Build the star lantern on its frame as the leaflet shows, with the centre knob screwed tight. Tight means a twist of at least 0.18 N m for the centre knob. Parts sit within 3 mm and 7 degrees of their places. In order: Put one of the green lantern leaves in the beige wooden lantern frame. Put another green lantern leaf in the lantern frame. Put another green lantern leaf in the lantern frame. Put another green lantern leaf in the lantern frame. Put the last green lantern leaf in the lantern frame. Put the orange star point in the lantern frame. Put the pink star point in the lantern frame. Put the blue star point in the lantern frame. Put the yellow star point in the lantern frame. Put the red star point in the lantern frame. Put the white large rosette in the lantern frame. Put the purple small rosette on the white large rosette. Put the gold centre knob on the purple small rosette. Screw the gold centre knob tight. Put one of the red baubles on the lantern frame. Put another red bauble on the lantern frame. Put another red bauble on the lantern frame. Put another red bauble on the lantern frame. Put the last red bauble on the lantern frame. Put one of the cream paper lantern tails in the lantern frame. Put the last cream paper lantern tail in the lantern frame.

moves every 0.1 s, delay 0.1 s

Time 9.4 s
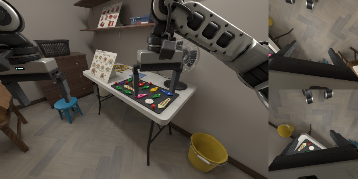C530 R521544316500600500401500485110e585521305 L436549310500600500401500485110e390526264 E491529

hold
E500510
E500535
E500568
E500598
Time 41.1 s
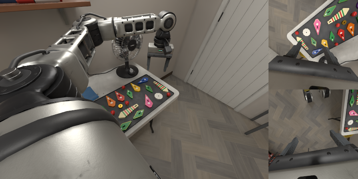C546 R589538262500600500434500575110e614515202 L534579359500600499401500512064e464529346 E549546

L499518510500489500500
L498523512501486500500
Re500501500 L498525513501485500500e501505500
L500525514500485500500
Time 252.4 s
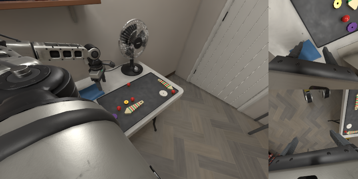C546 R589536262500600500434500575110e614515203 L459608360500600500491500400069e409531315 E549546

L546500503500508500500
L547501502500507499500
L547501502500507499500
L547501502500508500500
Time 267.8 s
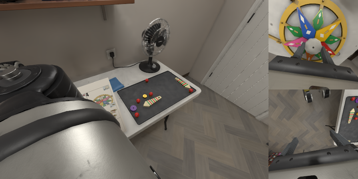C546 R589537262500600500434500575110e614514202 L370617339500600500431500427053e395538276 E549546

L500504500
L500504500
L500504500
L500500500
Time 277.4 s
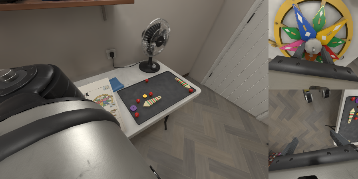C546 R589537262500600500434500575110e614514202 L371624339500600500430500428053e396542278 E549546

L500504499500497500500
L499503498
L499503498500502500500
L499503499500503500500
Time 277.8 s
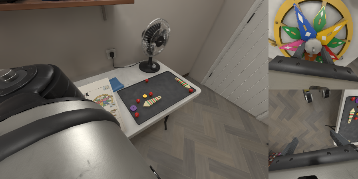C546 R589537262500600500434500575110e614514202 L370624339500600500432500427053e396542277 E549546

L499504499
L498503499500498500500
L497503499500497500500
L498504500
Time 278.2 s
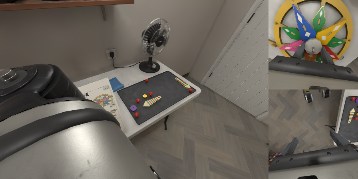C546 R589537262500600500434500575110e613514203 L370624339500600500432500427053e396542278 E549546

L499504500500501500500
L498503500500503500500
L499503501
L500503501500499500500
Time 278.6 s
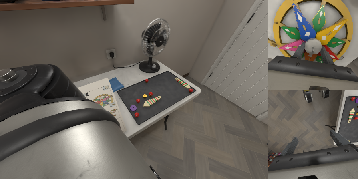C546 R589537262500600500434500575110e613515203 L370624339500600500430500428053e396542278 E549546

L500503501500497500500
L501503501
L502503501500500500500
L503503500500503500500
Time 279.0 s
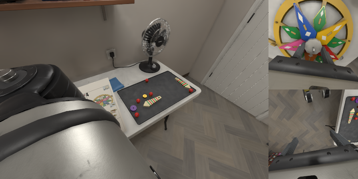C546 R589537262500600500434500575110e614515203 L370624340500600500432500427053e396542278 E549546

hold
L501503499500500500500
L501503498500497500500
hold
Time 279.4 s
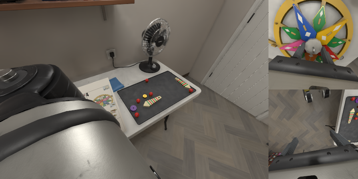C546 R589537262500600500434500575110e614514202 L371624339500600500432500427053e396542277 E549546

L499504498
L499503498500502500500
L498503498500504500500
L497503499499502500500
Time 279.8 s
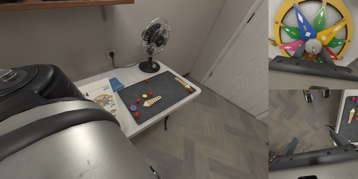C546 R589537262500600500434500575110e614514202 L371624339500600500431500428053e396542277 E549546

L496503499499498500500
L497504499500496500500
L498503499
L498503500500501500500
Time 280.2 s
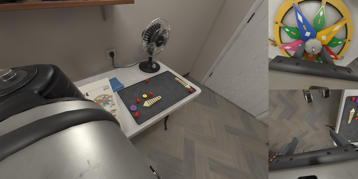C546 R589537262500600500434500575110e613515203 L370624339500600500432500427053e396542278 E549546

L499503500500504500500
L500503500500502500500
L500504499500499500500
L500503500500496500500
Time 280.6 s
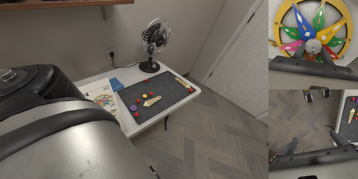C546 R589537262500600500434500575110e614515203 L370624339500600500431500428053e396542278 E549546

L501503500
L501503500500501500500
L501503500500504500500
L501504500
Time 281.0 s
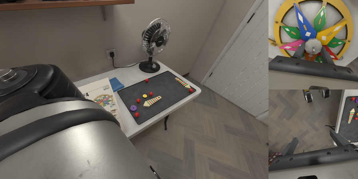C546 R589537262500600500434500575110e614514203 L370624339500600500431500428053e396542278 E549546

L501503500500499500500
L501503500500497500500
L501503500500497500500
L501503500500500500500
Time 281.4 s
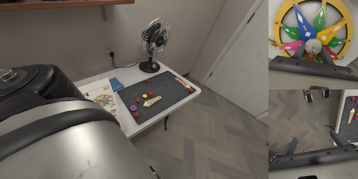C546 R589537262500600500434500575110e614514203 L370624339500600500432500426053e396542278 E549546

L501503500500503500500
L501503500500503500500
hold
L501504500500498500500
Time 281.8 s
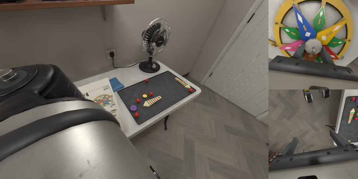C546 R589537262500600500434500575110e614514203 L370624339500600500430500428053e396542278 E549546

L500503501500497500500
L501503501
L501503501500502500500
L501503501500504500500
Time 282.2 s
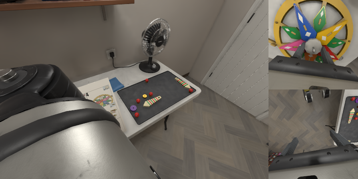C546 R589537262500600500434500575110e614514203 L370624339500600500432500427053e396542278 E549546

L501503502500502500500
L501503502500498500500
L502503501500496500500
L502503501500498500500
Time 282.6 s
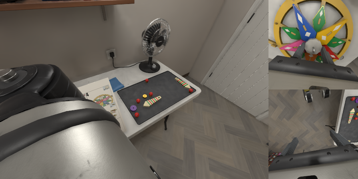C546 R589537262500600500434500575110e614515203 L370624340500600500432500427053e396542278 E549546

L501503501500502500500
L501503500500504500500
hold
L501503499500499500500
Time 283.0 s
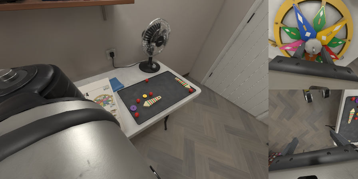C546 R589537262500600500434500575110e614514203 L371624340500600500430500429053e396542278 E549546

L500503498500497500500
L499503498500497500500
L499503499500500500500
L499503499500503500500
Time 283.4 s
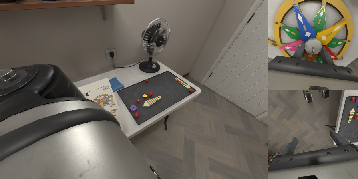C546 R589537262500600500434500575110e614514202 L371624339500600500432500427053e396542278 E549546

L498504498
L497503499500500500500
L497503499499497500500
L497503500500497500500
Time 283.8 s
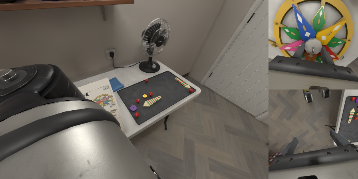C546 R589537262500600500434500575110e613514203 L370624339500600500431500428053e396542278 E549546

L498504500500499500500
L498503500500502500500
L499503500500504500500
L500503501500501500500
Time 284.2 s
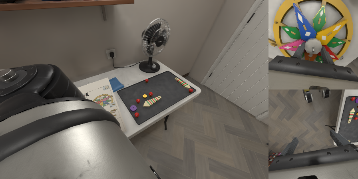C546 R589537262500600500434500575110e613514203 L370624340500600500430500428053e396542278 E549546

L501503501500498500500
L502503500500497500500
hold
L502503500500501500500
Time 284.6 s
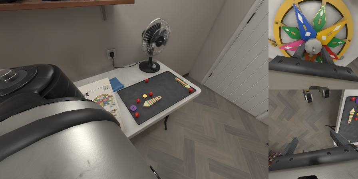C546 R589537262500600500434500575110e614514203 L370624340500600500432500427053e396542278 E549546

L502503500500503500500
L502503499
L501503498500499500500
L500503499500497500500
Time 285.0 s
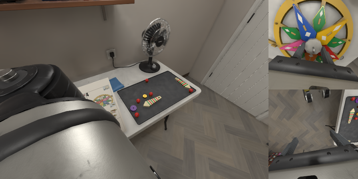C546 R589537262500600500434500575110e614514202 L371624339500600500431500428053e396542277 E549546

L499503499
L499503499500501500500
L498503499500503500500
L498503500
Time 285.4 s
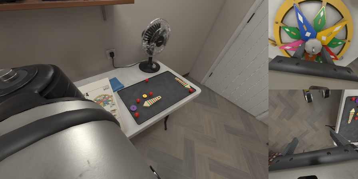C546 R589537262500600500434500575110e614514202 L371624339500600500431500427053e396542278 E549546

L498504500500500500500
L498503500500497500500
hold
L498503499500500500500
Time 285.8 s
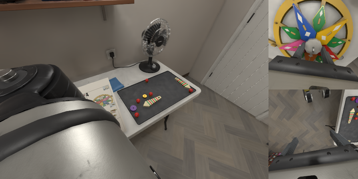C546 R589537262500600500434500575110e613515203 L370624339500600500432500427053e396542278 E549546

L498503500500502500500
L498503500500503500500
L498504499500501500500
L498503499500497500500
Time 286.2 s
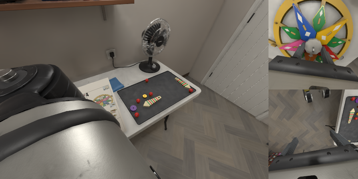C546 R589537262500600500434500575110e613514203 L370624340500600500430500429053e396542278 E549546

L499503500500496500500
L499503499500499500500
L499503499500502500500
L499503499500503500500
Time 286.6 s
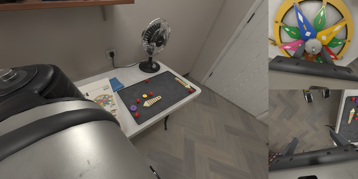C546 R589537262500600500434500575110e614514203 L370624339500600500432500427053e396542278 E549546

hold
L499503498500498500500
L499503498500496500500
L499504499500498500500
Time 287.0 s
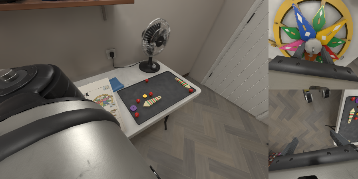C546 R589537262500600500434500575110e614514202 L370624339500600500431500427053e396542278 E549546

L498503499500501500500
L498503498500504500500
hold
L498503499499499500500
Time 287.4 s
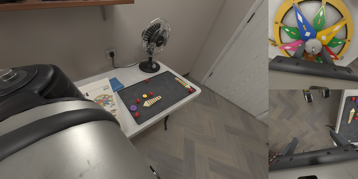C546 R589537262500600500434500575110e613514202 L370624339500600500430500429053e396542278 E549546

L497503500499496500500
L498503499500497500500
L499504499500500500500
L500503500500503500500
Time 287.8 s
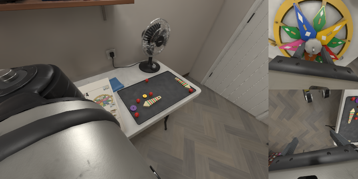C546 R589537262500600500434500575110e614514203 L370624339500600500432500427053e396542278 E549546

L500503500500503500500
L501503500500501500500
hold
hold
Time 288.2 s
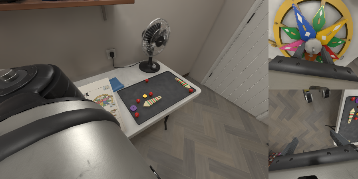C546 R589537262500600500434500575110e614514203 L370624339500600500430500428053e396542278 E549546

L500500500500500500514
L500500500500500500513
hold
hold
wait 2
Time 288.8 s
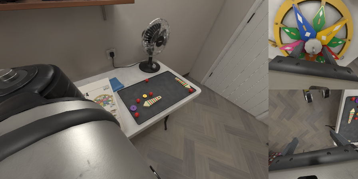C546 R589537262500600500434500575110e614514202 L370624339500600500430500428066e396542278 E549546

hold
L500498500
L501495500500499500500
L501490501
L499484501500499500500
L499480501
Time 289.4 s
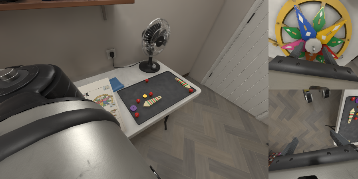C546 R589537262500600500434500575110e614514202 L371620340500600500431500428066e396539277 E549546

L499479499
L501482499
L501487500
L501492500
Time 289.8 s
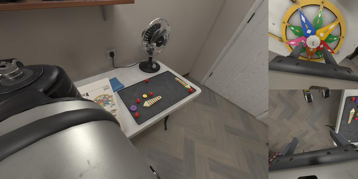C546 R589537262500600500434500575110e614514202 L371612340500600500431500428066e395535275 E549546

hold
hold
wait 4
L499501500
hold
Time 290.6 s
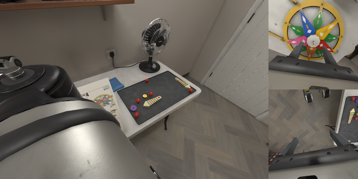C546 R589537262500600500434500575110e614514202 L370611339500600500431500427066e395535275 E549546

hold
hold
R500499500
R500495500e500495500 Le500499502
R500491500e500490500 L500501500e500496503
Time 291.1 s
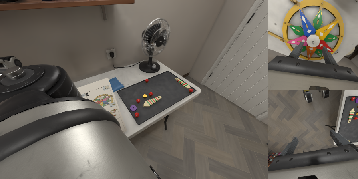C546 R589537262500600500434500575110e614515202 L370613339500600500431500427066e395536275 E549546

R500487500e500487500 Le501494504
R500485500e500485500 L500501500e501493504
R500483500e500482500 Le501492504
R500482500e500481500 Le501491505
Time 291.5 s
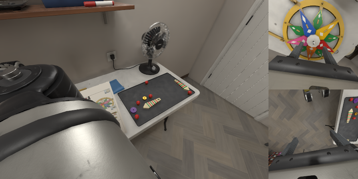C546 R589537262500600500434500575110e614516202 L370620339500600500431500427066e395540277 E549546

R500482500e500482500 Le501492505
R500485500e500484500 L500500500e501493504
R500488500e500487500 Le501494503
R500491500e500491500 L500499500
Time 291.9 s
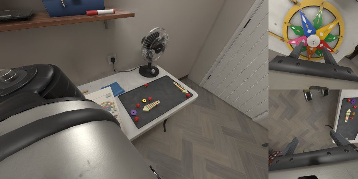C546 R589537262500600500434500575110e614514202 L370626340500600500431500427066e396543278 E549546

R500495500
hold
hold
hold
L501500500500500500486
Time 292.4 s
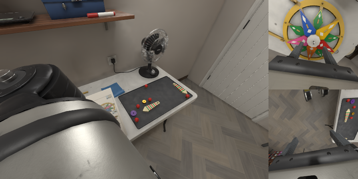C546 R589537262500600500434500575110e614514202 L370627340500600500431500428066e396543279 E549546

L508500506500501500500
L516500513500502500500
L525498521500504500500
L531497526500505500500
